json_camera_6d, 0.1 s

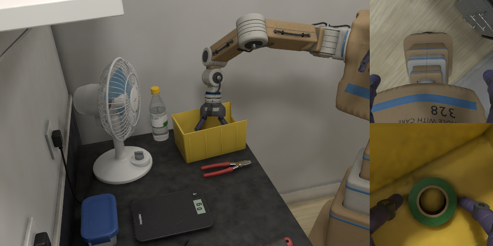R 100 69 1412, 0 99 16, -97 -4 24, 70, tips 0 -44 146, 0 43 146. L 544 -135 1010, 8 86 51, -84 -22 50, 126, tips 0 75 146, 0 -74 147. Camera 1565, -8 -86 -51
{"right": {"position": [0.100, 0.069, 1.412], "rotation": [-0.240, 0.157, -0.958, -0.971, -0.043, 0.236], "gripper": 0.070, "thumb": [0.000, -0.044, 0.146], "index": [0.000, 0.043, 0.146]}, "left": {"position": [0.544, -0.135, 1.010], "rotation": [-0.541, 0.468, -0.699, -0.837, -0.219, 0.502], "gripper": 0.126, "thumb": [0.000, 0.075, 0.146], "index": [0.000, -0.074, 0.147]}}

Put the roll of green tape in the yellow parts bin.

{"right": {"position": [0.097, 0.040, 1.394], "rotation": [-0.239, 0.157, -0.958, -0.971, -0.043, 0.236], "gripper": 0.070, "thumb": [0.000, -0.044, 0.146], "index": [0.000, 0.043, 0.146]}, "left": {"position": [0.544, -0.135, 1.010], "rotation": [-0.541, 0.467, -0.699, -0.837, -0.220, 0.501], "gripper": 0.126, "thumb": [0.000, 0.075, 0.146], "index": [0.000, -0.074, 0.147]}}
